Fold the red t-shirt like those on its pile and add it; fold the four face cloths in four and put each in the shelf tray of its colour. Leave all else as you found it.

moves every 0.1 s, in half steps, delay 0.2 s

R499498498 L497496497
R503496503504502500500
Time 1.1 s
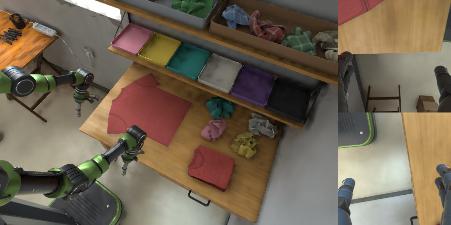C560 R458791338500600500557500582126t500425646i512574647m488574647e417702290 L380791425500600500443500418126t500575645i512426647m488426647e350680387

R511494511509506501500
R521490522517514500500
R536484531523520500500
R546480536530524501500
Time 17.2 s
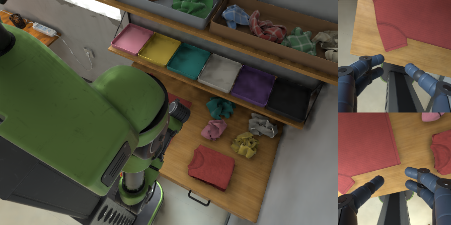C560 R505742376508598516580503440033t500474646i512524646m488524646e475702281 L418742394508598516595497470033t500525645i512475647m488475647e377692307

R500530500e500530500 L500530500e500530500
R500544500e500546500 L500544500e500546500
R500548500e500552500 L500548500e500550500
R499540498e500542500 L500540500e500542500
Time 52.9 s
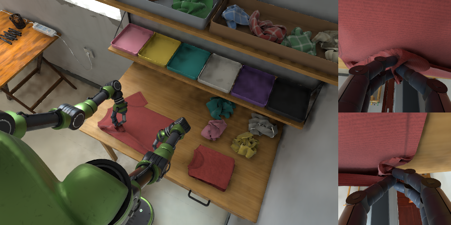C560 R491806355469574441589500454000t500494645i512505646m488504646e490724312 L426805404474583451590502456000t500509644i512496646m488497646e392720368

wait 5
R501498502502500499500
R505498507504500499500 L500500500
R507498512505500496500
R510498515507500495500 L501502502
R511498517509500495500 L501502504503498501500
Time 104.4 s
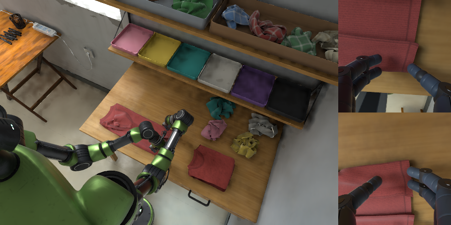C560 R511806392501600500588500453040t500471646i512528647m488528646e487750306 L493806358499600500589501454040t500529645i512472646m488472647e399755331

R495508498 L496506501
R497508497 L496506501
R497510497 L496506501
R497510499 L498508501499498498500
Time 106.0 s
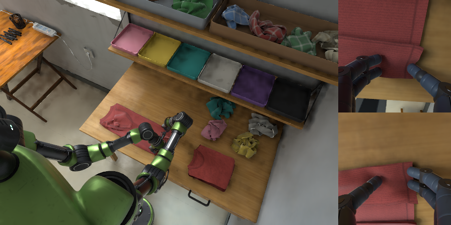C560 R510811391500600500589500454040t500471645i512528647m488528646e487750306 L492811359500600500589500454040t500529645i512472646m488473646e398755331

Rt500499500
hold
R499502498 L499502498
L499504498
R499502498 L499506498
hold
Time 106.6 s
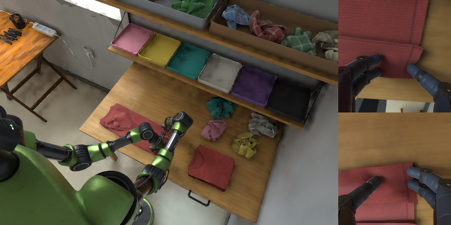C560 R510811391500600500589500454040t500471645i512528647m488528647e487750306 L493811359500600500589500454040t500529645i512472646m488472646e398755331

Rt500501500 L497504499
Ri500500499
Rm500500499
R497502499 Li500501501
hold
Rt500503500i500498501m500497500 Lt500497500i500503500m500503500
R499502498t500505500i500497501m500496501 Lt500495500i500506500m500504500
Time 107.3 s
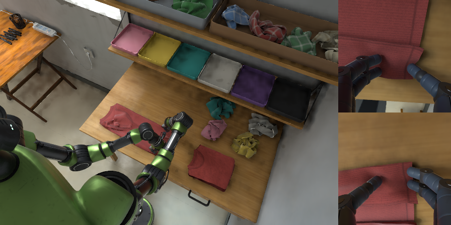C560 R510811391500600500589500454040t500471645i512528646m488528646e487750306 L493811359500600500589500454040t500529645i512472647m488472646e398755331

Rt500505500i500496501 Lm500504500
R499504498t500505500i500495500m500496500 L497504499t500496500i500505500m500504500
Rt500505500i500495500m500495500 Lt500496500i500505500m500504500
Rt500505500i500495500m500495500 Lt500496500i500505500m500504500
Rt500505500i500495500m500495500 Lt500496500i500505500m500504500
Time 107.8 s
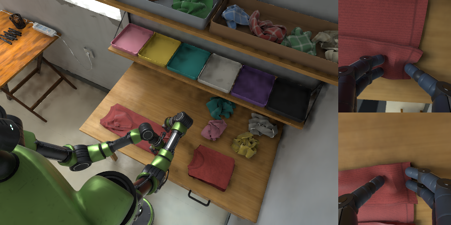C560 R510811391500600500589500454032t500476646i512525647m488524647e487750306 L493811358500600500589500454031t500524645i512476647m488476646e398755331

Rt500505500i500495500m500495500 L497506499t500496500i500505500m500504500
R497502499t500505500i500495500m500495500 Lt500496500i500505500m500504500
Rt500505500i500496500m500495500 L497504499t500496500i500505500m500504500
R497504499t500505500i500496500m500495500 Lt500496500i500505500m500504500
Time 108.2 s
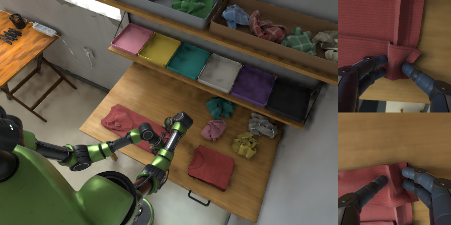C560 R510811391500600500589500454021t500481646i512519646m488519646e487750306 L493811359500600500589500454022t500520645i512481647m488480646e398755331

Rt500506500i500496500m500495500 Lt500496500i500505500m500504500
Rt500506500i500496500m500495500 Lt500496501i500505500m500504501
Rt500506499i500495500m500495500 Lt500496500i500506499m500504500
R499504498t500502499i500495500m500494500 Lt500495500i500506500m500505500
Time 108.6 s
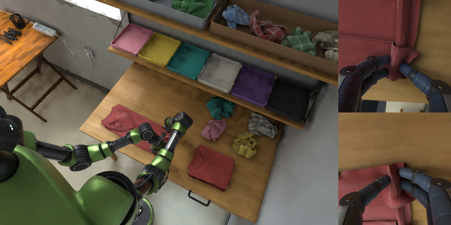C560 R510811391500600501589500454012t500486646i512516646m488514647e487750306 L493811359500600500589500454014t500516645i512486647m488484646e398755331

Ri500495500m500494499 Lt500494500i500506500m500506500
R499502498i500495500m500493500 Lt500499500i500506500
Ri500494500m500493500 Li500507499m500506499
R497504499i500494499m500493499 Li500508499m500507499
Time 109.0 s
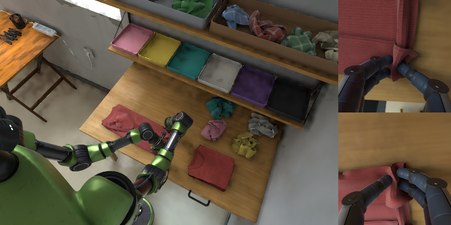C560 R510811391500600500589500454006t500488646i512512647m488511647e487750306 L493811359500600500589500454008t500513646i512490648m488488647e398755331

Rt500501500i500493500m500497499 L497506499t500499499i500503499m500507499
Ri500493499 Lm500506499
Ri500493499 Lm500507499
Rt500508497i500493497m500492497 Lt500495498i500505498m500504498
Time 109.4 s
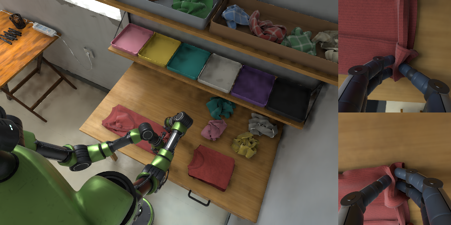C560 R510811391500600500589500454004t500487646i512508648m488508648e487750306 L493811359500600500589500454006t500515646i512493648m488492647e398755331

Rt500516493i500488494m500487494 Lt500488495i500511496m500509496
Rt500522489i500483491m500482491 Lt500482492i500516493m500513493
Rm500483492 Lt500479490i500517492m500515492
Ri500484492
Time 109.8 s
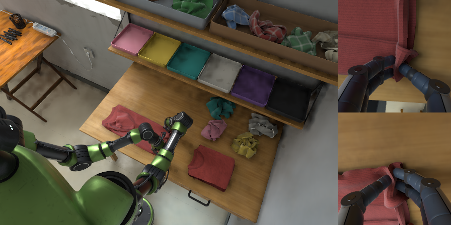C560 R510811391500600500589500454002t500487646i512506647m488506647e487750306 L493811359500600500589500454003t500514645i512494647m488494647e398755331

R497502499t500520490 L497502499m500514493
R496494500497500499500 L494494500499500498500
R491484504 L490484502499500496500
R484470508499500496500 L484470504496502495500
R478458511498500494500 L481458507495502491500
R473452513497500493500 L474454510495502491500
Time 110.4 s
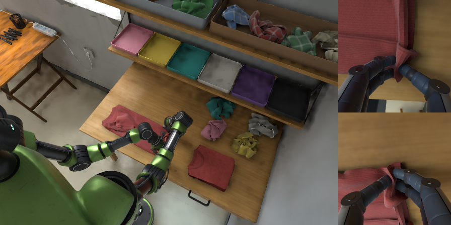C560 R509810392500600499589499454001t500488645i512505647m488506647e487750306 L492810359501600500589499454002t500514645i512495647m488495646e397755331

R471452513497500493500 L470454512496500489500
R468454517497500493500 L466454513496500489500
R466456517499500492500 L465458514495500487500
R464460518499500492500 L462462517497500486500
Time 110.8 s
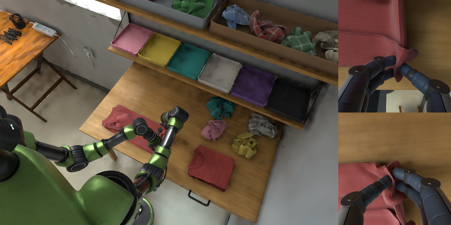C560 R505802394504600498589495454001t500488645i512505647m488506647e485750307 L488802361507600497588492454002t500514645i512495647m488495646e393756330

R462464519501500491500 L460466520497500486500
R459466520502500493500 L459468520497498486500
R459468520502500493500 L457470521498498488500
R457470521500500494500 L457472521498500488500
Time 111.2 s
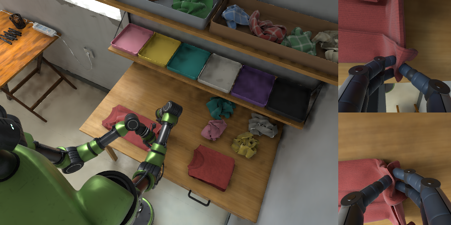C560 R499796397509600498588491454001t500488645i512505647m488506647e482749309 L482796364515599495587484454002t500514645i512495647m488495646e387758329

R459474520500500494500 L457474521498500488500
R462480517500500494500 L462478519498500490500
R470486512 L471484513499500492500
R483492506501500497500 L483492506
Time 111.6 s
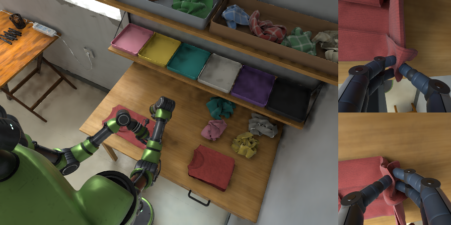C560 R492791401513599498588487454001t500488645i512505647m488506647e479748311 L475791368523597493586477455002t500514645i512495647m488495646e382759327

L493496503499500498500
R497498499
R499498498
hold
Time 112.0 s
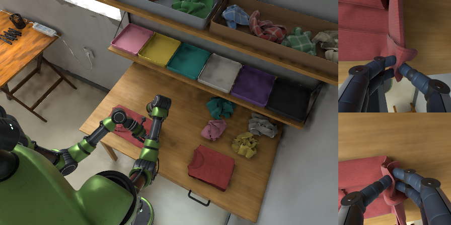C560 R490790402515599498588486454001t500488645i512505647m488506647e478748312 L472790369525596493585474455002t500514645i512495647m488495646e379760326

hold
B500502500
B500510500
B500524500
B500538500
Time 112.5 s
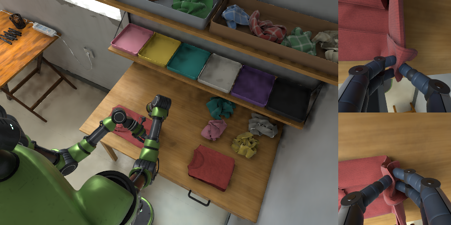C560 R489790402514599498588486454001t500488645i512505647m488506647e478748313 L472790369525597493586474455002t500514645i512495647m488495646e379759326

B500550500
B500558500
B500562500
B500560500
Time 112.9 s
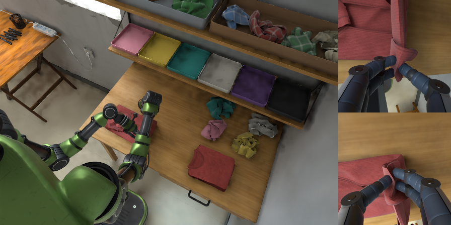C560 R474790410514599498588486454001t500488645i512505647m488506647e465748319 L457790377525597493586474455002t500514645i512495647m488495646e367760333

B500555499
B500545499
B500532500
B500517501
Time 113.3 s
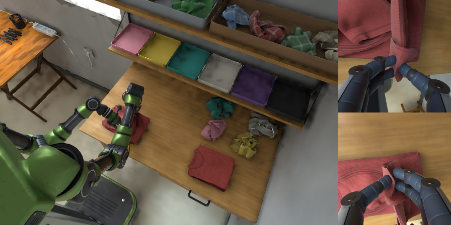C560 R453790422515599498588486454001t500488645i512505647m488506647e443748330 L435790388525596492585474455002t500514645i512495647m488495646e345759344

hold
hold
hold
hold
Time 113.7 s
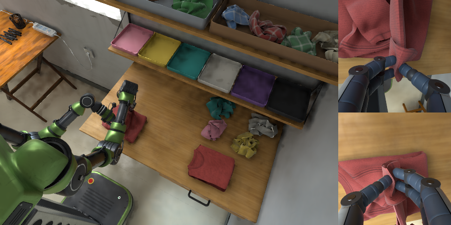C560 R447790424515599498588486454001t500488645i512505647m488506647e435748334 L430790391525596492585474455002t500514645i512495647m488495646e337759348

hold
hold
hold
hold
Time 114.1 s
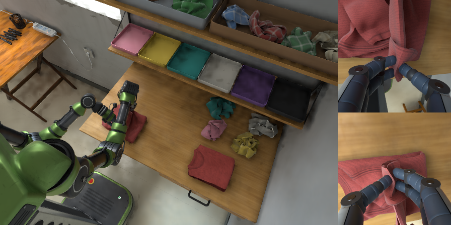C560 R447790424515599498588486454001t500488645i512505647m488506647e436748334 L430790391525597493586474455002t500514645i512495647m488495646e337759348

hold
R496500500499500496500 L496500501497500497500
R491500504495500493500 L491502504495500491500
R484504508491500487500 L484504508490500485500
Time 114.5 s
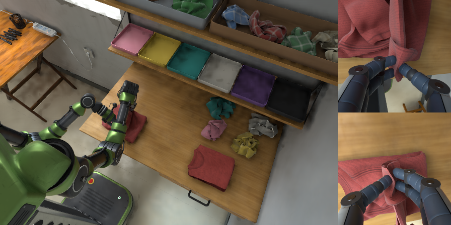C560 R447790424515599498588486454001t500488645i512505647m488506647e436748334 L430790391525597493586474455002t500514645i512495647m488495646e337759348

R481506512487502484500 L480508510486502480500
R476510511484502480500 L478510511482502477500
R476510511484502480500 L476512511482502475500
R475512514486500480500 L476514511482502475500
